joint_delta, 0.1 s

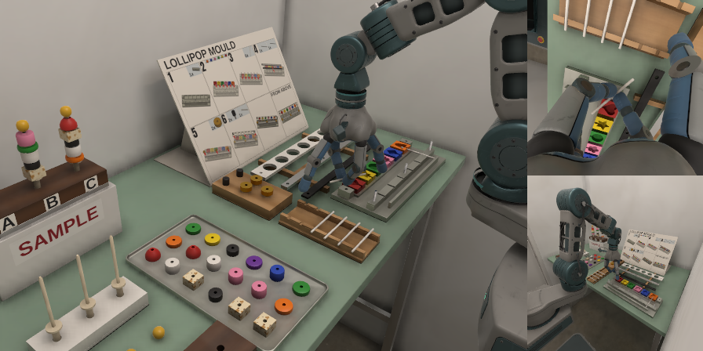R joints 17 -19 9 122 -3 54 32, 511 -23 927, -9 3 -100, 89 -45 -9, 0, tips 0 -9 157, 99 0 155, 0 9 157, -98 0 155. Torso joints 585. Base. Camera 143 758 1434, 51 -68 -52, -79 -62 4

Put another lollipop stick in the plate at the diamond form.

R522527486518504491538500t500506497i500500500m500491495r500500500 B500500500
